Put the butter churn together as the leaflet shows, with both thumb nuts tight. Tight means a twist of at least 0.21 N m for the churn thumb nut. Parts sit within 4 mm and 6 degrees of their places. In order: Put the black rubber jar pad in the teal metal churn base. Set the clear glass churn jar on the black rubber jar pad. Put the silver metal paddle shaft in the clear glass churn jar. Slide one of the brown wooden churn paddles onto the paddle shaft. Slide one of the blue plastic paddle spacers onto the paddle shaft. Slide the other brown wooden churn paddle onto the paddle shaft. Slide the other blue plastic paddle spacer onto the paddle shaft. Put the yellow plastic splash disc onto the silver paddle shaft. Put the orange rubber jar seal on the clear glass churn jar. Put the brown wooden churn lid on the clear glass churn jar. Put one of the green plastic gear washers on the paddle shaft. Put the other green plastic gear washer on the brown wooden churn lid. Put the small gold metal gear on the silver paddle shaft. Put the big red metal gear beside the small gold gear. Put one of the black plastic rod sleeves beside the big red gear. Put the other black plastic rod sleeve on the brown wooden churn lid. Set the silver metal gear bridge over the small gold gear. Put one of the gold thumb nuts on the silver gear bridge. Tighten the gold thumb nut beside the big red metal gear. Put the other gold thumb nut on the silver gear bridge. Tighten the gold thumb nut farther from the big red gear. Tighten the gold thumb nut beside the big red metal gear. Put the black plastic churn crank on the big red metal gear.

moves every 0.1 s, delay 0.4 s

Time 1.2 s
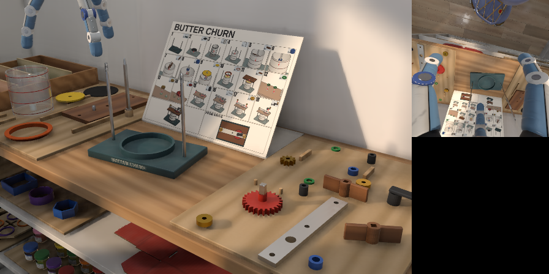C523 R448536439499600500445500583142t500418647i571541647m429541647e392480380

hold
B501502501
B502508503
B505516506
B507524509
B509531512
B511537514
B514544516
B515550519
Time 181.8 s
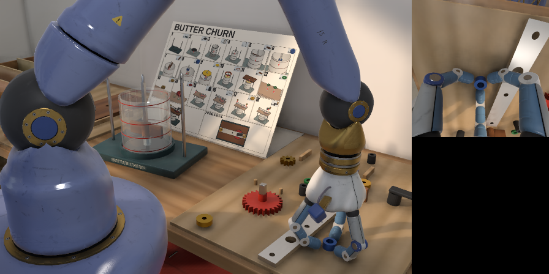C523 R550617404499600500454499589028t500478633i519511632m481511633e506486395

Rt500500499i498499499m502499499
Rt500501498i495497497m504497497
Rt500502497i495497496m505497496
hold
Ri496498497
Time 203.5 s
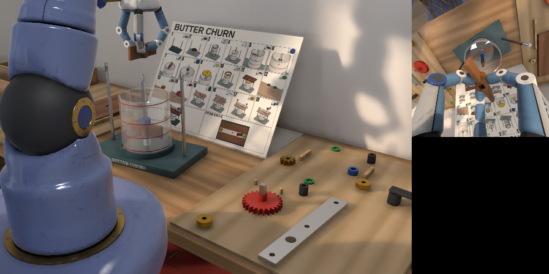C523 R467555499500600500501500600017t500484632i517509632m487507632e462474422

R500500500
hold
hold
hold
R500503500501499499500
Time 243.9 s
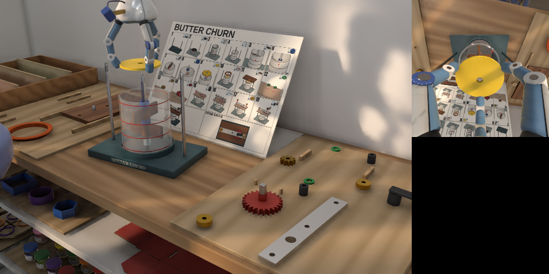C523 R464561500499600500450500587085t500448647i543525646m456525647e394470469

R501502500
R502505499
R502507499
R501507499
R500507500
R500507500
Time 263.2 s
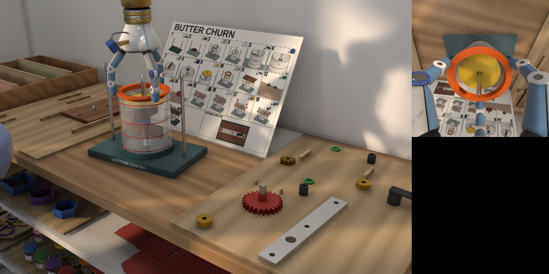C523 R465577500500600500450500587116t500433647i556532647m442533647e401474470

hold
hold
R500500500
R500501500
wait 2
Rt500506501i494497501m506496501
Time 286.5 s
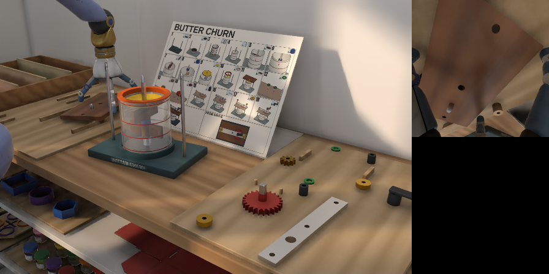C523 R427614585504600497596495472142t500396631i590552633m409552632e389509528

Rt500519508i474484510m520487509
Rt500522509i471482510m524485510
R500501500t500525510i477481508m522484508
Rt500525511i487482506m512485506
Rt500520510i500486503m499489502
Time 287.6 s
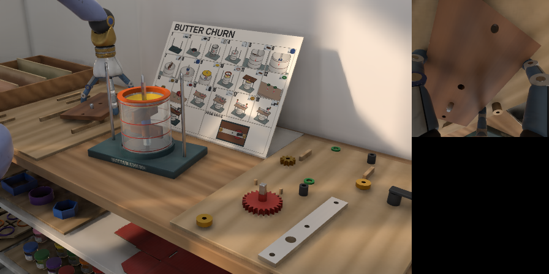C523 R428614585504600498596495472142t500402637i567546645m429547643e390509528

Rt500508504i504496499
R500498500t500511506i502493501m501494502
R500497500t500515507i497490503m506491504
Rt499519509i491486506m512487507
R500497500t499520509i489485506m512486507
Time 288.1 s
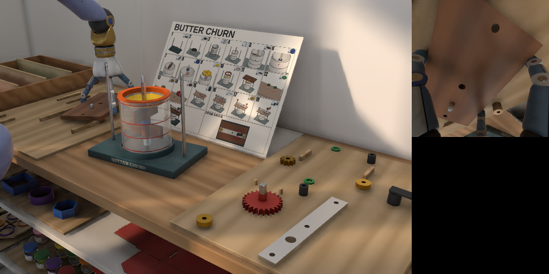C523 R427614585504600497596495471142t500403638i573547643m421549639e389508528

R500497500t499520509
Rt499519508i492487504m508487505
Rt499518508i495488504m504489504
Rt499517508i498490503m502490503
Rt499517508i499490502m501491502
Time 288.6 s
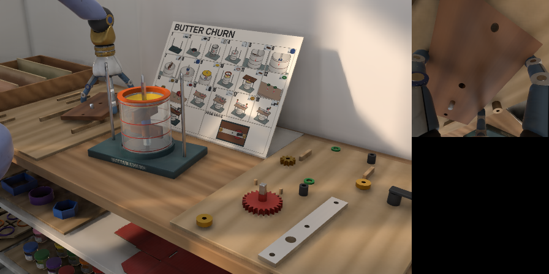C523 R427613585504600497596495472142t500403638i573545644m424547641e389508528

Rt499516508i500491502m499491502
R500500500t499515507i500492502m498493501
R500501500t499511505i500496501m499497500
R500502500t500503502i500498501m500498501
R500502500t500499500i500499500m501500500
R500503500t500499499i501499499m500499500
Rt500499499i502500499m499500499
R499503500t500499498i503500498m498500498
Rt500496497i507502495m494502496
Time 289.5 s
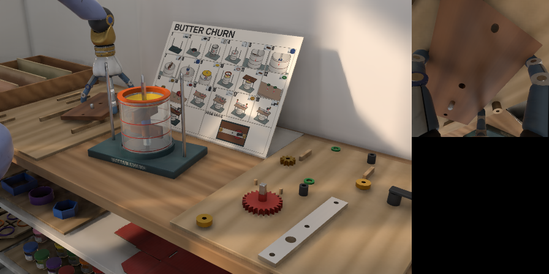C523 R427613585504600497596495472142t500403638i573547644m423548640e389508528

R500502499t500495494i515505490m487504492
Rt500497497i516505489m486504491
Rt500500499i511503492m490503494
R500500500t500502501i503500498m499500499
Rt500502501m502499501
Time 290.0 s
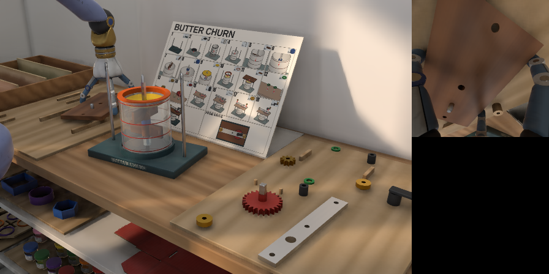C523 R427615585504600497596495472142t500399635i576548641m421550638e390509529

Ri500501500
Rt500503502i497499502m502499501
Rt500504504i496498503m504498503
hold
Rt500499499i500499500m501499501
Rt500507503i489493506m512493507
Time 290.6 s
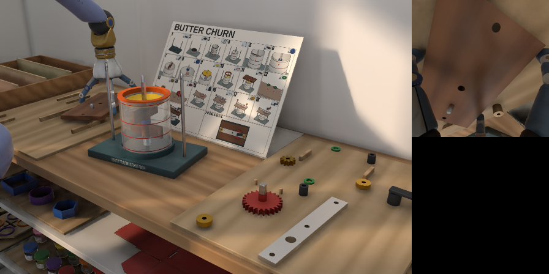C523 R427615585504600497596495472142t500398632i588551634m412551634e390509529

Rt500515507i478487510m522486511
Rt500523510i469483512m531481512
Rt500526511i472482509m530479510
Rt500520509i484487506m517487506
Rt500506504i500496501m498497501
Rt500501500i507500498m490502497
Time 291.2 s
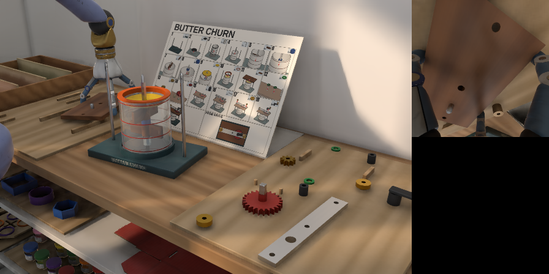C523 R428615585504600497596495472142t500402635i578546640m421548639e390509529

Rt500501500
hold
Rm496498499
hold
Rm498497500
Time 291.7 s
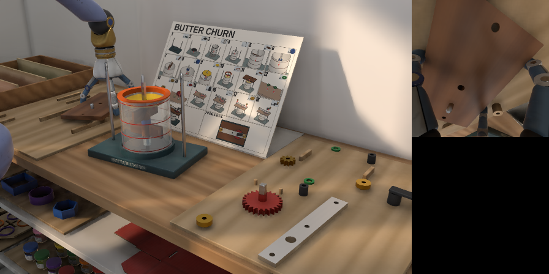C523 R428615585504600497596495472142t500401635i569547643m431549643e389509529

Rt500503502i502498500m498497500
Ri502497499m498496500
R501500500
R502500499t500504502
R503500499t500504503i501497500
R503499499t500505503m499497500
R503499499t500506504
R503500499
Rt500507504m499498501
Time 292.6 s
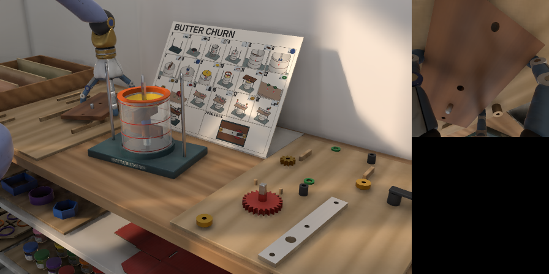C523 R428615585504600497596495472142t500400634i574546641m426547641e390509529

R501500500i500497501
R501500500t500508504m500498501
hold
Rt500509505
Ri500497501
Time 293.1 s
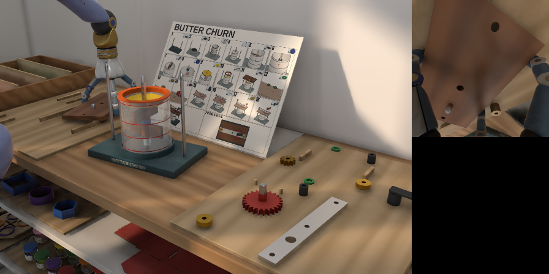C523 R429615584504600497596495472142t500400635i574546641m425547641e391510528

R500500500500499499500t500509505m501497501
R500499500500499498500t500503502i490490506m495498499
Rt500501501i490491506m497498501
Rt500500501
Rt500501501i494493504m501498502
Rm504497503
Rm505496503
Ri497495502m505496503
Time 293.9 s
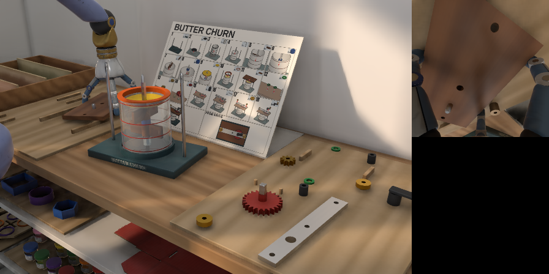C523 R429615585506600497596494472142t500400634i572545642m423547641e390509528

Rm504496503
hold
R500501500
Rm504496503
Rm505496503
hold
Rm505495503
hold
R499500500
R499499500
R500498500m504495502
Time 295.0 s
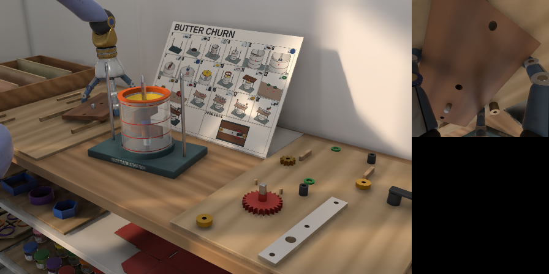C523 R430615584506600497596493473142t500397633i569543645m427544645e390509528

R500497500
R500497500
R500496500m503497501
R500496500m505495501
Rm505495501
Rm504496501
R500500500m504496500
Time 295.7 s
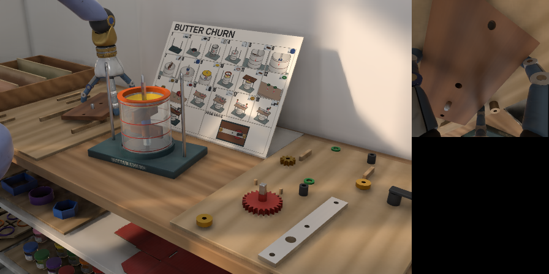C523 R429614584506600497596494473142t500397633i568541645m429543646e390509528

Rm504496500
Rt500514510i511505497m488505496
Rt500517511i513506495m485507495
Rt500519512i513506495m484507495
Rt500518510i503502498m494502498
Ri500500499m499500499
Rt500510504i503502496m497502497
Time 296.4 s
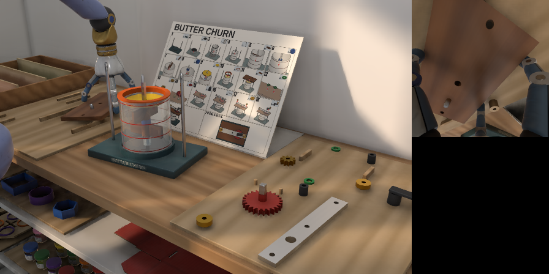C523 R429613584505600497596494473142t500399635i569540646m434540646e390508528

Rt500505500i507504494m494504494
Rt500504499
Rt500503499
hold
Rt500502500i502501499m499501499
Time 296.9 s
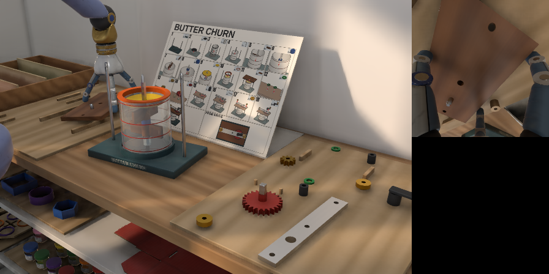C523 R428612585503600498596496473142t500406641i579545641m420546641e390508527

R501501499499500498500t500496496i505503496m495503496
Rt500495496
Rt500494495m496502497
Rt500495497
Rt500496497
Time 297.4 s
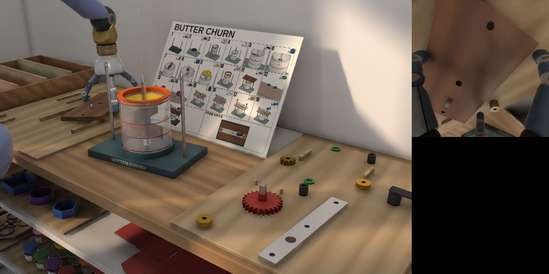C523 R429612585504600498596495472142t500404636i585549636m414550636e390508528

Rt500498499
R500498500t500499501
R500495500t500500501
R500491500
R500489501500499500500
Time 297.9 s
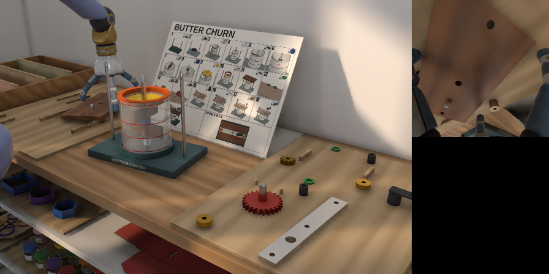C523 R429613584506600497596494472142t500397630i589551633m410552633e390508528

R499489502500496500500t500502502i499500500m502499501
R496492507499491500500t500503502i496497503m504498503
R495496511499486501500t500501501i498499501m502499501
R494499512499483501500t500502502i496498503m504498503
R494500512499483500500t500508505i489494507m511494507
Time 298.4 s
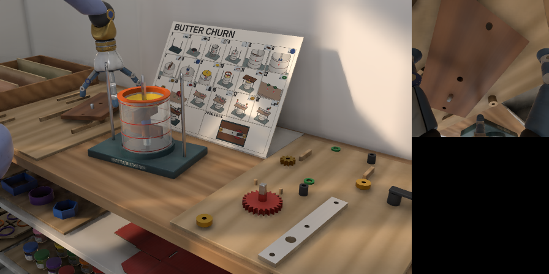C523 R429609585506600497596493474142t500396631i589551633m410552633e389506527

R494500512499484500500t500504503i499500501m502499501
R494500512500485501500t500505503i493496504m507496504
R495500510500487501500t500499500i504502498m497502498
R496499508500489500500i498499501m502499501
R496499507500491500500t500504502i493496504m507496504
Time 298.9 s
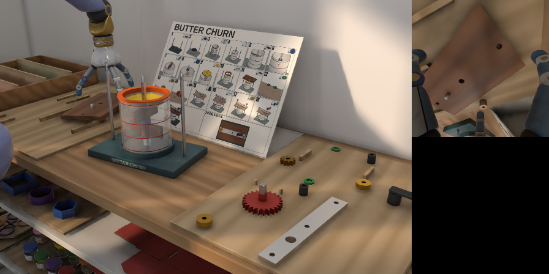C523 R426607590506600497600494501142t500402636i581547638m418548638e389509528

R498500505500494500500t500500501i502501499m498501499
R499500502500497500500
hold
hold
hold
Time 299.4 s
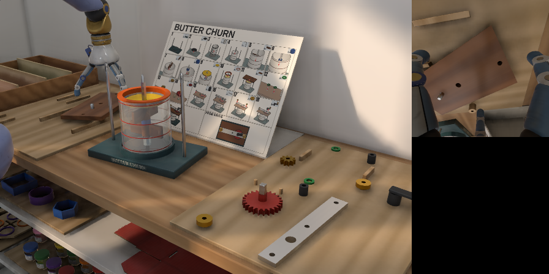C523 R424607595506600497597495523142t500405637i578545640m422545640e389512530

R502504501500500501500t500502501i499499501m501499501
R502508501501500502500t500503502m502499502
R502509501501500502500t500505502i496498502
R501509501t500508504i491495505m508496504
R500509501t500501501i498499501m502499501
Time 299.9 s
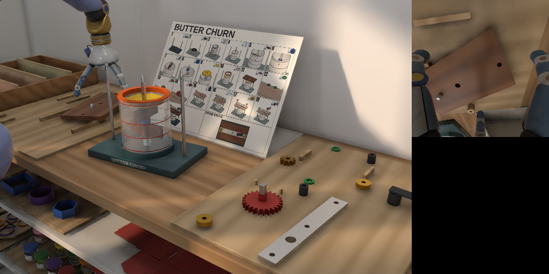C523 R424607595506600498597495524142t500403637i583548638m417548637e389512530

R500507500t500504503i494496504m507496504
R500504500t500497498i504502498m497501499
Rt500498499
hold
Ri502501499
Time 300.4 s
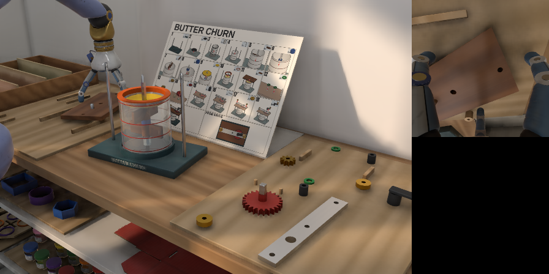C523 R425612596504600498597497524142t500409641i578545641m422546641e391516531

Rt500504502i499499501m502499501
Rt500507504i497498503m504498503
Rt500506504i496498503
Ri496498503
Rt500502501i495497503m504498502
Rt500502501i495498503m504498503
